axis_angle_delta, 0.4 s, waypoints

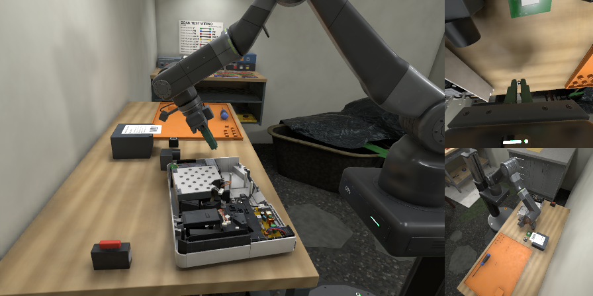R 537 -229 53, -50 0 -87, -1 -100 0, 8. Camera 566 523 379, -7 -91 -41, -100 6 5

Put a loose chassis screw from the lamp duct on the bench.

position: 0.0 0.2 -2.0; rotation: -0.49 -0.84 0.25 0.2; gripper: 0.6
